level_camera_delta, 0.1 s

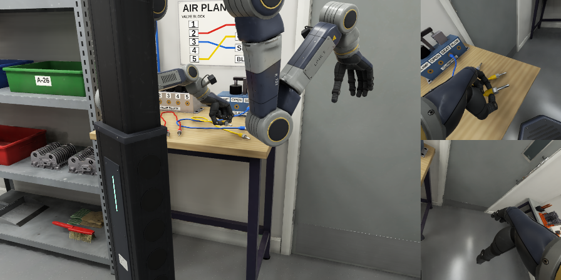R 378 205 932, 0 100 0, 75 0 67, 96, tips 15 -12 123, 21 106 124, 4 106 125, -13 107 122, -28 104 102. L 46 377 1204, 18 95 -25, -76 -2 -64, 4, tips 17 -33 106, 19 -59 108, 7 -45 63, -10 -41 57, -22 -41 52. Base. Camera 1276, 0 34 94, 100 1 0

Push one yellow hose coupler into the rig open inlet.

R500500500 L504478511499482502496t502486493i502513493m500500500r499499499l500500500 B500500500
